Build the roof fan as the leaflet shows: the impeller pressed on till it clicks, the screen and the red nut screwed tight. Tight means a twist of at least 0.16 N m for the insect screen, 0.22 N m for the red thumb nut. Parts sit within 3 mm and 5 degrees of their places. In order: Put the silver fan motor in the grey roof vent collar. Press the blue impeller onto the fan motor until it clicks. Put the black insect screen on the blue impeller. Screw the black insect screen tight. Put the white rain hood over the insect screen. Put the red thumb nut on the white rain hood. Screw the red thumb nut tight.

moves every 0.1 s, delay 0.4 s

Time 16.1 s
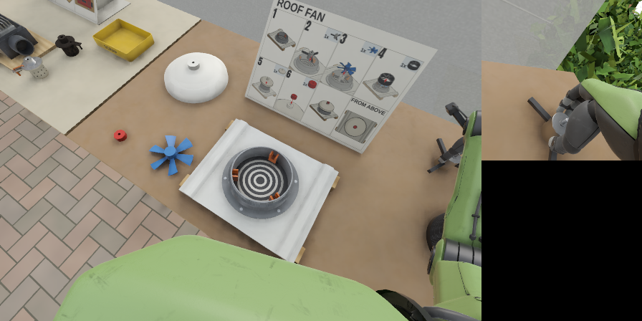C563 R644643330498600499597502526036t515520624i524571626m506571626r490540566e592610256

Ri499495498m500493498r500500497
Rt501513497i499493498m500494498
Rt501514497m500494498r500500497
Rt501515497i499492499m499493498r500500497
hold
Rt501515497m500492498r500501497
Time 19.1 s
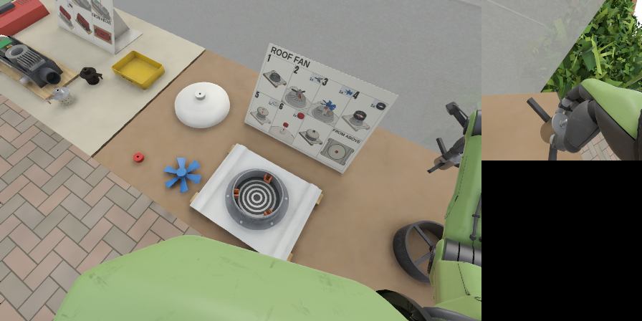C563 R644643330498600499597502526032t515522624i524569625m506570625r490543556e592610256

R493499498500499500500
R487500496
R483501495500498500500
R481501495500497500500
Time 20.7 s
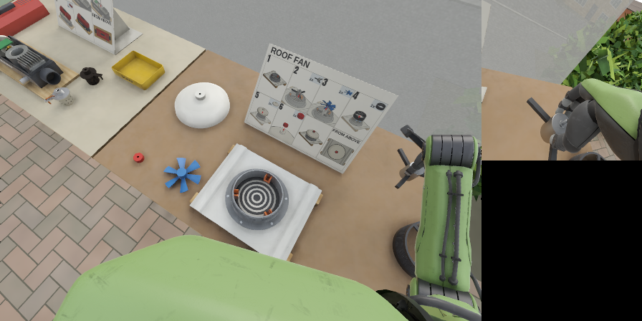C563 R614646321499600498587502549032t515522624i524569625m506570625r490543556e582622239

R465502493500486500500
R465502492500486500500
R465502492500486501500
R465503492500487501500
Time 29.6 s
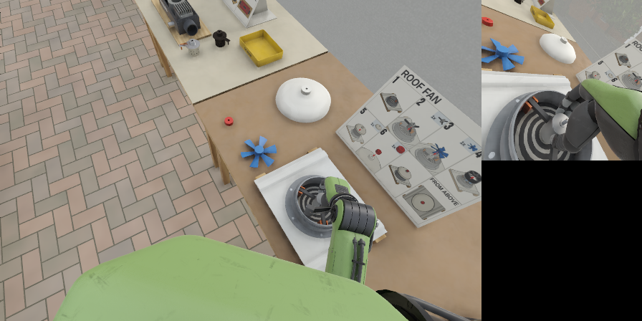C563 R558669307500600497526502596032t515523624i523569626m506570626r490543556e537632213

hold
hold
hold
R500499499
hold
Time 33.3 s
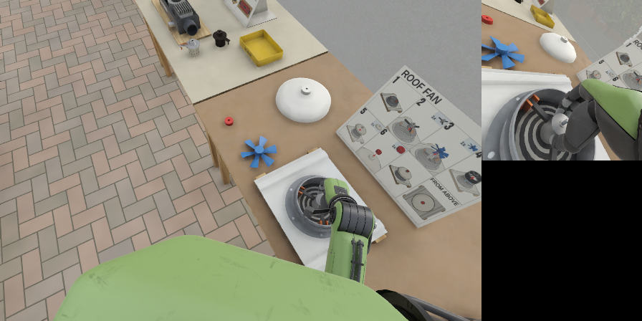C563 R558670307500600498527501596034t515521624i524570625m506570625r490543556e537632212

Rt500498500i500502500m500502500
Rt500497500i500503500m500503500
Rt500496500i500504500m500504500
Rt500491500i500511500m500510500r500498504
Rt500493500m500509500r500497506
Rr500497507
Rr500499506
hold
R500497500r500501503
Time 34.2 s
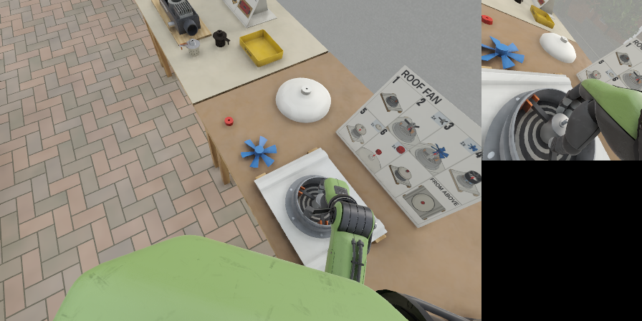C563 R558670307500600498527501596049t515514624i524578626m506578625r490542558e538632212

R500494500
R500488500499500500500
R499484500
R500481500
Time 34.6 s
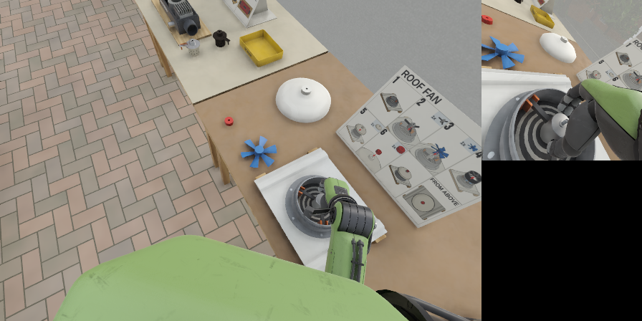C563 R558670307500600498527502596056t515511624i524582626m506582625r490540565e538632212

R501481500500501500500
R501483500
R500486500
R500492500
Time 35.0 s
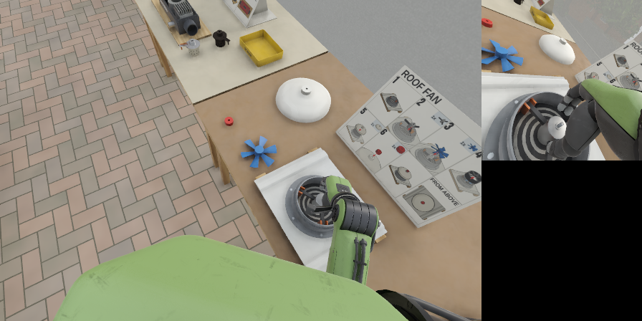C563 R558664307500600498526502596056t515511624i524582626m506582625r490541566e538632214

hold
hold
hold
B500500509
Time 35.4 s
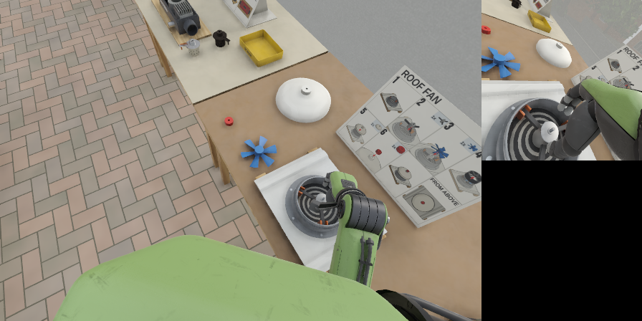C563 R558658307500600498527502596056t515511624i524582626m506582625r490541566e539632215

B500500524
R499500501 B500500542
B500500556
B500500564
B500500565
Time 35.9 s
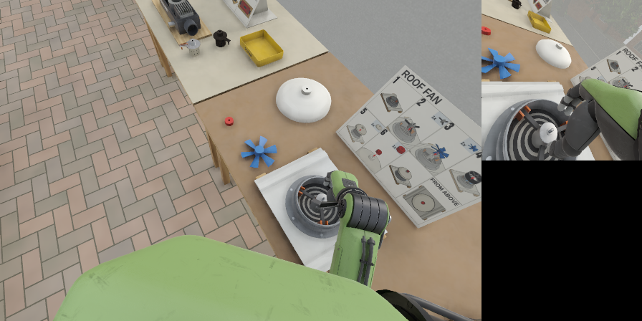C563 R559658307500600498527502596056t515511624i524582626m506582625r490541566e539632216

B500500559
B500500548
B500500533
B500500515
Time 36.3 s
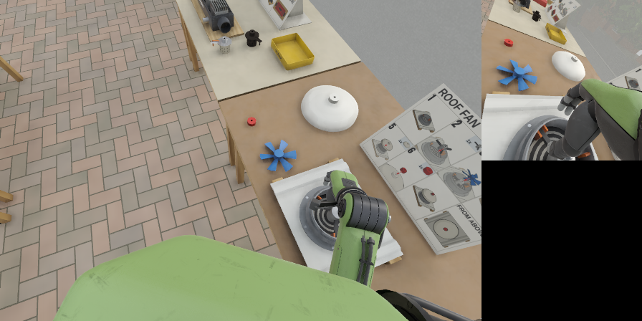C563 R558658307500600498527502596056t515511624i524582626m506582625r490541566e539632217

R500500499
hold
hold
hold
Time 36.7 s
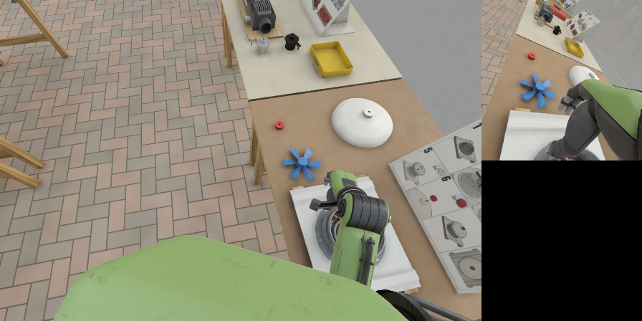C563 R559658307500600497527502596056t515511624i524582626m506582625r490541566e539632216

hold
R499500505500499500500t500501500i500499500m500499500
R498501511500498500500
R497502516500498500500
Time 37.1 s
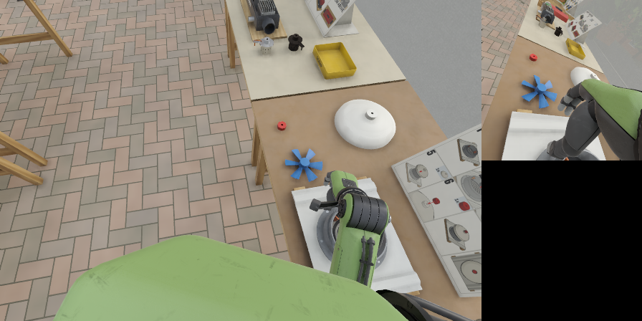C563 R559658307500600498527502596056t515511624i524582626m506582625r490541566e539632215

R497503519500497500500
R498503522500497500500
R498502524500497500500
R498502526500496500500
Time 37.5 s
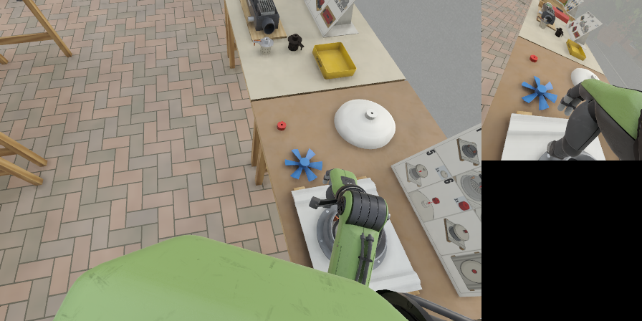C563 R558658310500600498526502597055t515512624i524581626m506582625r490541566e538633220

R498503528500496500500
R498504530501496500500
R497505531501496500500
R496506530500496500500
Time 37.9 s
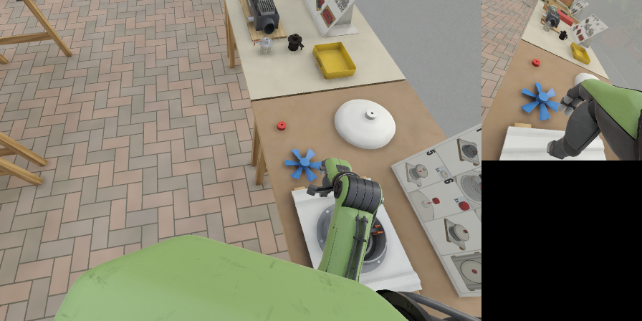C563 R557659320500600497521503598055t515512624i524581626m506581625r490541566e537634230

R496506529500496500500
R496508527501497500500
R496510524501497500500
R496515520
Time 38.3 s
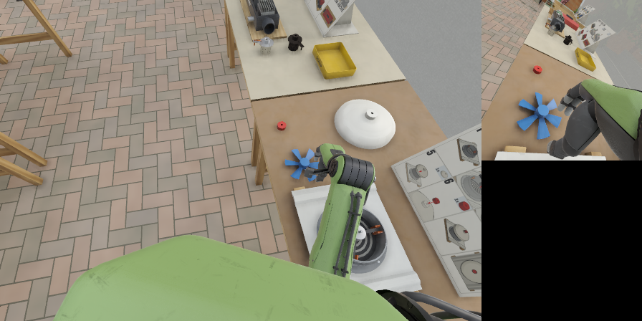C563 R556661333501600498515502599055t515512624i524581626m506581625r490541566e537633242

R496519516500498500500
R497520509
R499519504501500500500
R500517500
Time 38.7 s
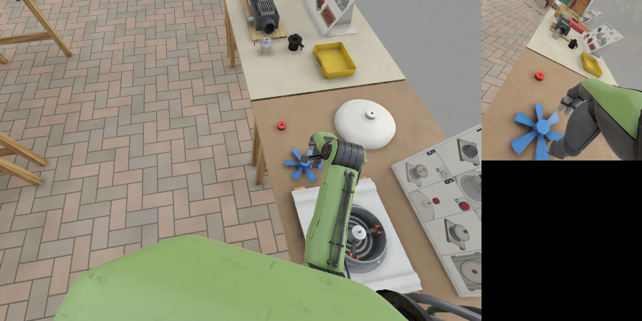C563 R554665344501600498510502599055t515512624i524581626m506581625r490541566e536631251

R500514499
hold
R500502500
hold
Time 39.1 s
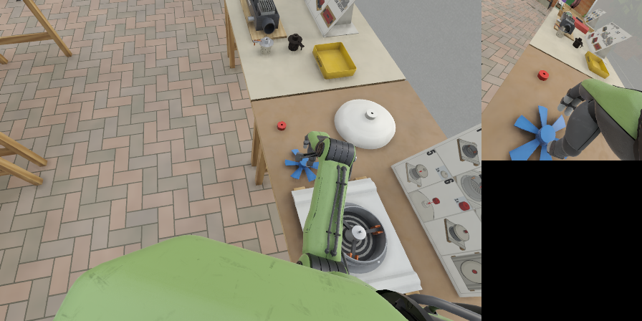C563 R553674347501600498509502600055t515512624i524581626m506581625r490541566e536631252

hold
R500502499
R500505499t500505500i500497500m500497500r500500499
R500508500t500503500i500498500m500498500r500499500
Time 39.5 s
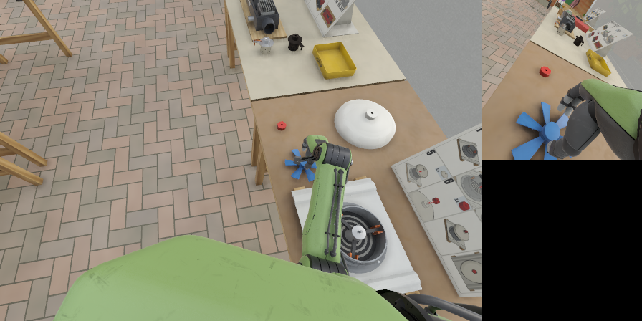C563 R553677347501600498509502600055t515512624i524581626m506581625r490541566e536631251

R500510500500501500500t500506500i500497500m500497500r500500499
R500510499t500499500i500500499m501500500r500500501
R500511498t500499500i500500499m500501500
R501509500i500501500m500501500
R500508500
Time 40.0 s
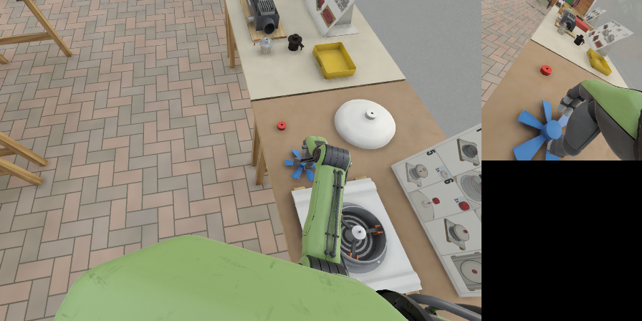C563 R553679347501600498510502600049t515515624i524579626m506579625r490540566e537631251

R500504501
hold
R500500500
hold
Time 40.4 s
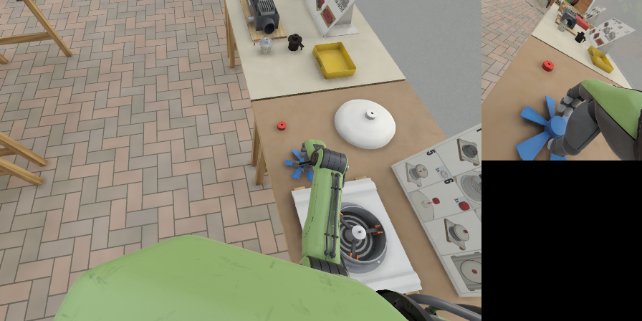C563 R553683347501600498510502599050t515515624i524579625m506580625r490540567e537631251

Rt500504500i500496500m500496500
Rt500505500i500495500m500495500
Rt500505500i500495500m500495500
Rt500504500i500495500m500495500
Rt500504500i500495500m500495500
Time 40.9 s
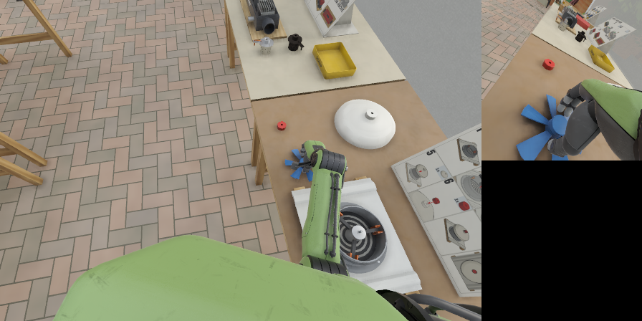C563 R553684347501600498510502599049t515515624i524579625m506579625r490540567e537631251

Rt500504500i500495500m500495500
Rt500504500i500495500m500495500
Rt500504500i500495500m500495500
Rt500504500i500495500m500495500
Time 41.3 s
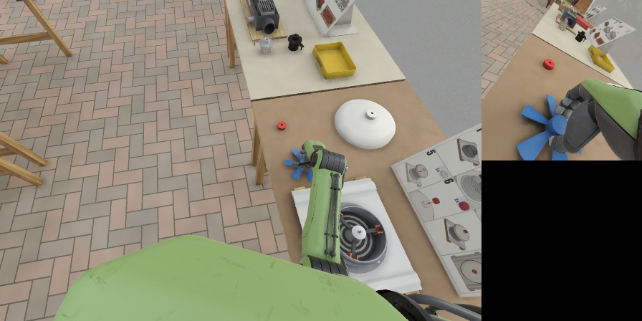C563 R553684347501600498510502599036t515521624i524572625m506572625r490540567e537631251

Rt500504499i500498499m500498499r500500499
Rt501514496i499494498m500494497r500500497
Rt502524493i498490497m499490496
Rt502526492i498488497m499488496r500500497
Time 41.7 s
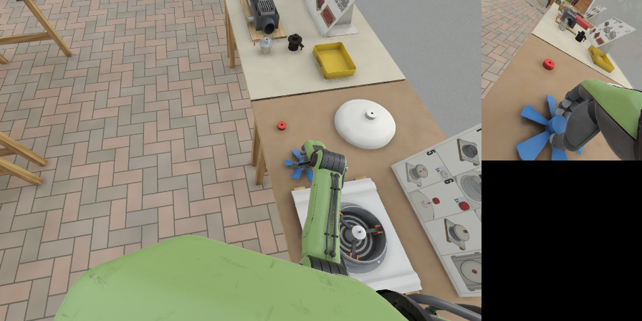C563 R553684347501600498510502599029t515523625i524567626m506567626r490540567e537631251

Ri498487496m500488495r500500497
hold
Rm500488495r500500497
Rr500501497
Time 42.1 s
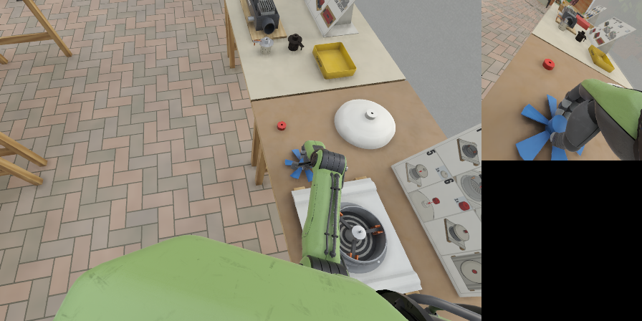C563 R553684347501600498510502599026t516526624i523567625m506567625r490540563e537631251

hold
Rr500501497
R500499500
R500495500
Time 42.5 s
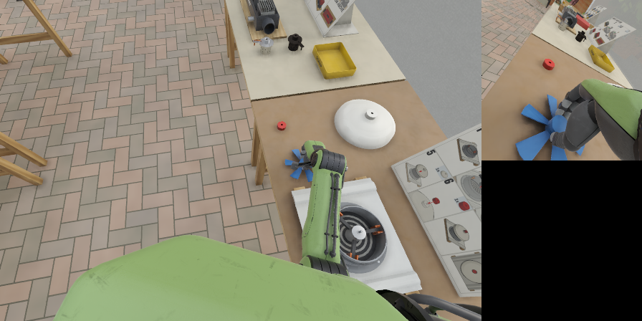C563 R553684347501600498510502599026t516525624i523567625m506566625r490541560e537631251

R501490500t501525492r500501499
R501487501
R501485501
R500482500500499500500
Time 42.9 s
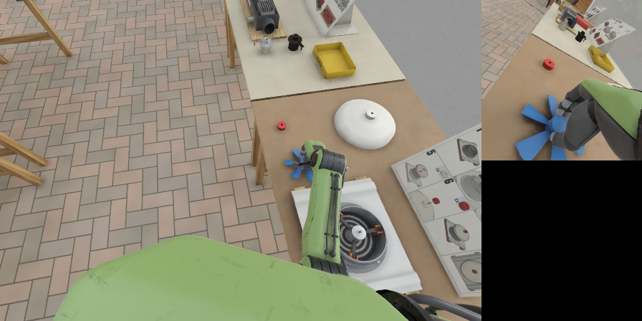C563 R553683347501600498510502599026t516525624i523567625m506566625r490542557e537631251

R500480499
R500480496
R501481493
R503482490499501500500
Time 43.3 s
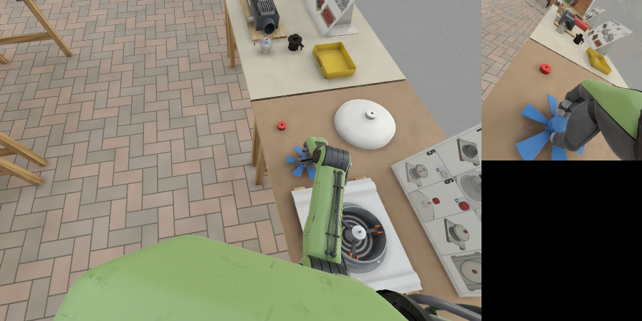C563 R554677347501600498510502599026t515525624i523566625m506566625r490543556e537631251

R506482487499503500500
R508483484500504500500
R508484482500504500500
R508485480500504500500
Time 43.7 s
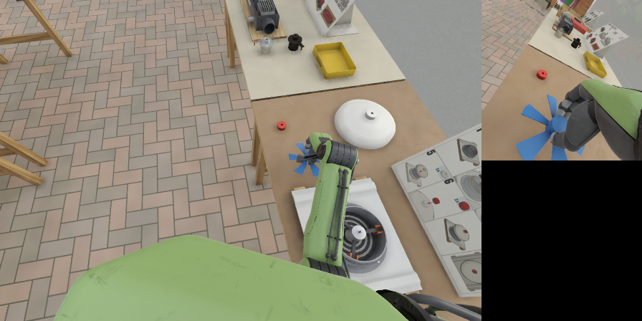C563 R554669344501600498510502599026t515525624i523566625m506566625r490543556e537632250

R509486480500505500500
R511488478499506500500
R512489476499507500500
R512490475500507500500
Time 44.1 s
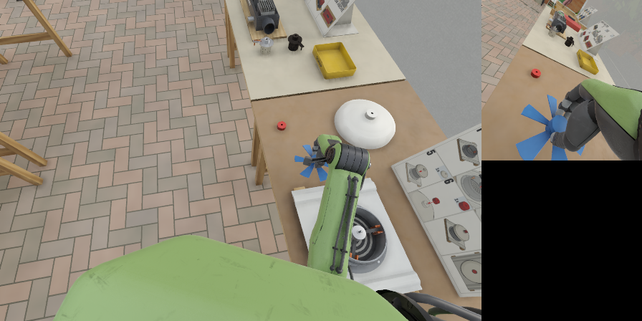C563 R558661337501600498516502599026t515525624i523566625m506566625r490543556e538633244

R511490474500507500500
R510492473500507500500
R510494473500508500500
R511495473500508500500
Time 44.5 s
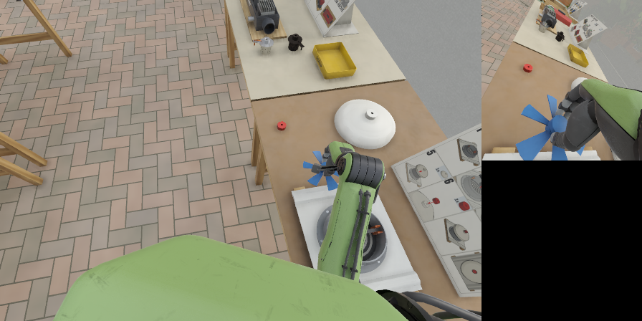C563 R562657327501600498525502597026t515525624i523566625m506566625r490543556e542634236

R512495473499508500500
R512496474499508500500
R512498474500508500500
R511499474500507500500
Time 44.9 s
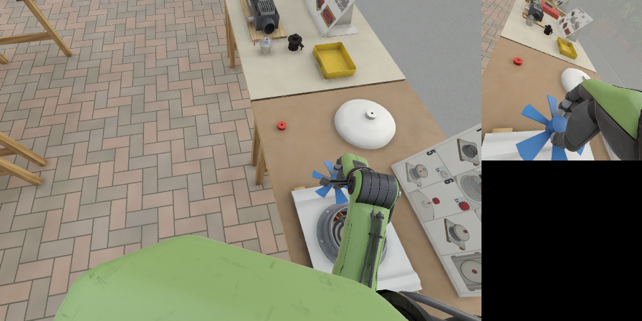C563 R567654315500600498536501593026t515525624i523566625m506566625r490543556e548633225

R510498475500507500500
R510499476500507500500
R510500477499507500500
R509501479499506500500
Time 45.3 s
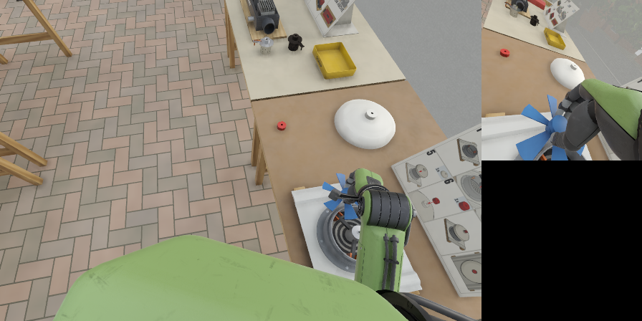C563 R572653304500600498547502588026t515525624i523566625m506566625r490543556e555630213

R508501480500505500500
R508501481500505500500
R508501482500504500500
R507502485500503500500
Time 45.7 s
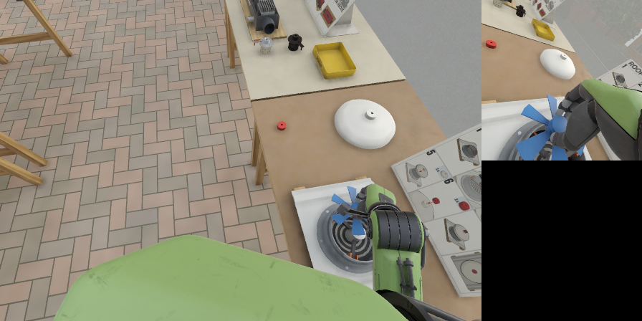C563 R576652294500600498556502583026t515525624i523566625m506566625r490543556e563625202

R505503487499502500500
R503505492
R502507496500499500500
R501506498
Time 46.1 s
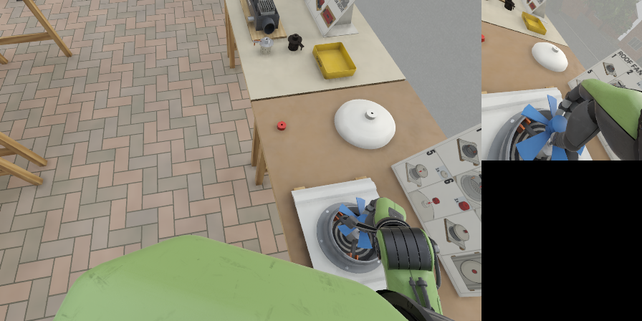C563 R580653287500600498561502579026t515525624i523566625m506566625r490543556e571619194

hold
hold
hold
hold
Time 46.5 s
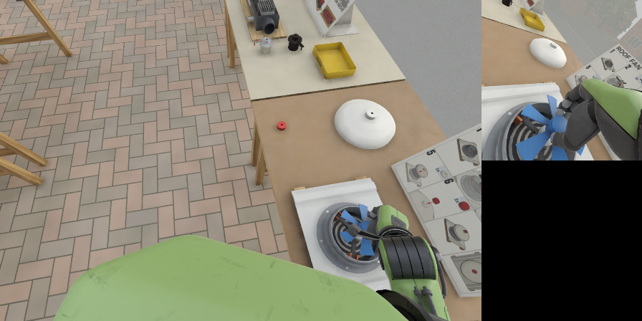C563 R581656284500600498561502580026t515525624i523566625m506566625r490543556e573616191

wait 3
R500500500
R500502499500499500500
R500503498
R500504498500499500500
R500503499
R500502499
R500502500
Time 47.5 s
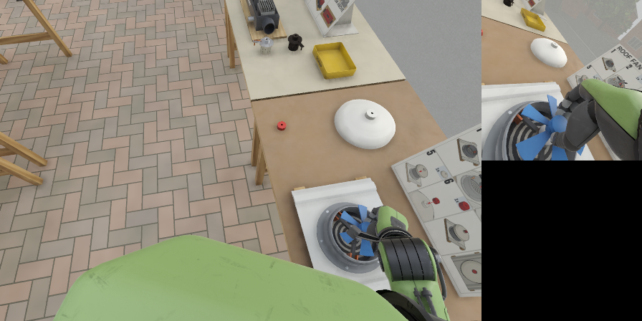C563 R581656284500600498560502580026t515525624i523566625m506566625r490543556e573616190

R500502500500499500500
R500501500
R500501500
R499502500
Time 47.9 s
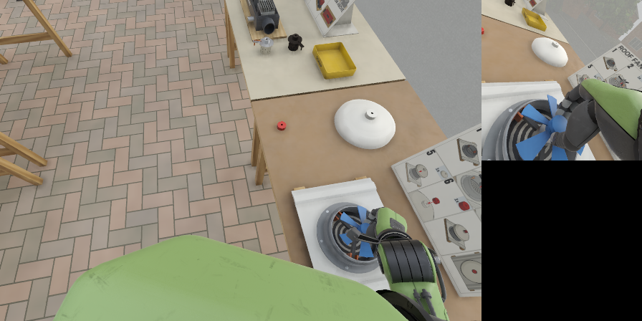C563 R581658283500600498559502580026t515525624i523566625m506566625r490543556e573615189

R499502501
R500502500500499500500
R500502500
R500502500
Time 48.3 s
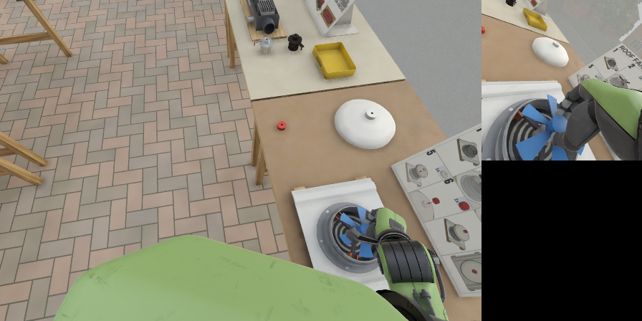C563 R581658283500600498559502581026t515525624i523566625m506566625r490543556e573615189

R500502500
R500502500
R500502500
R500502500500499500500
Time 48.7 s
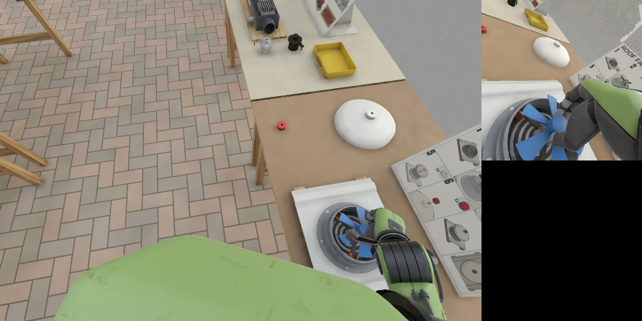C563 R581659283500600498558502581026t515525624i523566625m506566625r490543556e572615189

hold
R500501500
R500502501
R500502501
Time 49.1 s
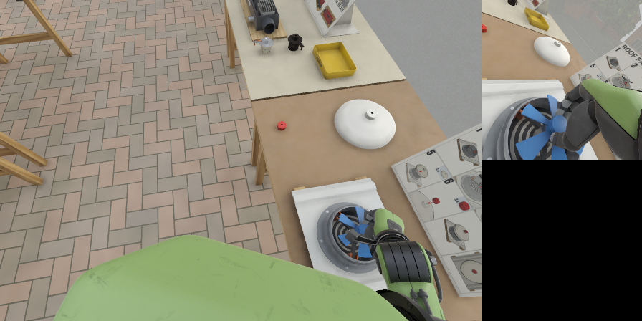C563 R581660283500600498558502582026t515525624i523566625m506566625r490543556e572616189

R500501500500499500500
R500502500
R500503499
R500502500
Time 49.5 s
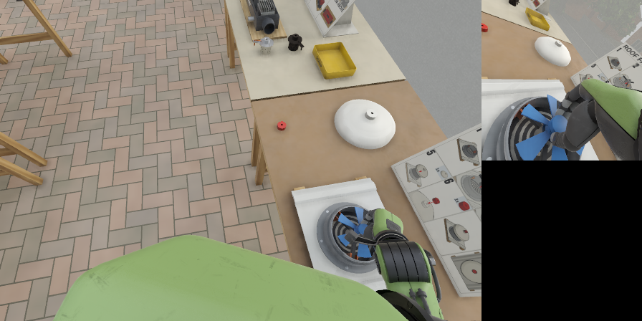C563 R581661284500600498557502582026t515525624i523566625m506566625r490543556e572616189

hold
hold
hold
R501502499
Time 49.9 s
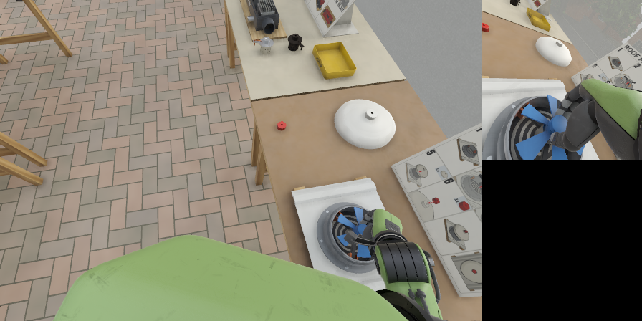C563 R581662284500600498556502582026t515525624i523566625m506566625r490543556e571616189

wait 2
R501502500
R501503500
hold
R501503500
R501504500
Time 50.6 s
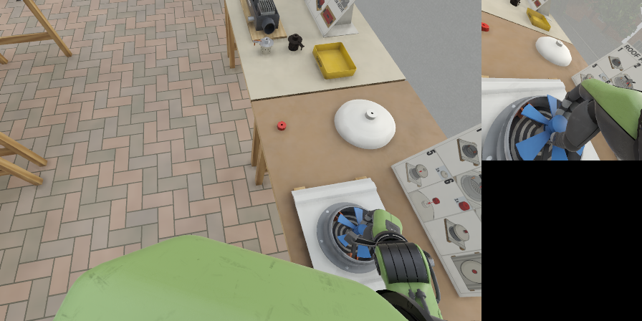C563 R581662283500600498556502582026t515525624i523566625m506566625r490543556e572616189

Rt501525492i499488497m500489497r500501499
R501505499
hold
R501506500
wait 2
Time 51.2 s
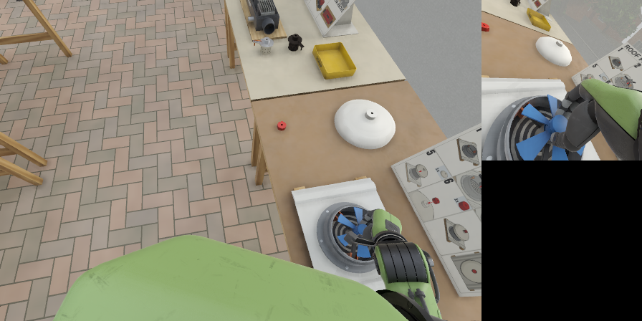C563 R581662284500600498556502583026t515526624i524566625m506567625r490543556e571616189

R502506500
R501506500
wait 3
R501504499
R501502499
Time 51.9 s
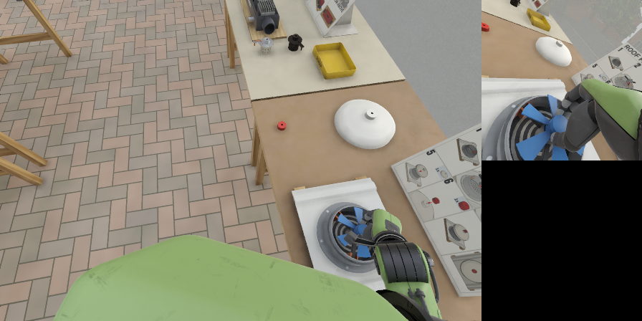C563 R581662284500600498556501583026t515526624i524566625m506566625r490544555e571616189

R501501499
R500499499
R500498500
R499497501
R499497501500500500500
hold
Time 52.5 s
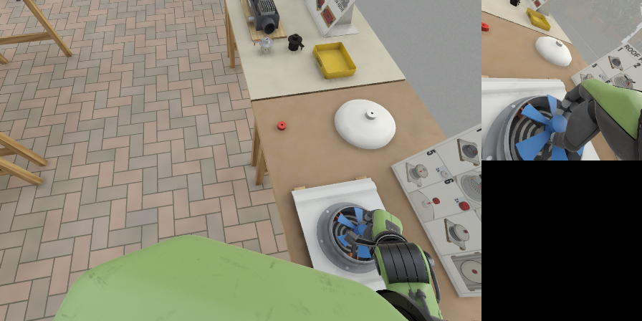C563 R581662283500600498557502582026t515526624i524566625m506567626r490544555e572615189

hold
hold
hold
R499501500
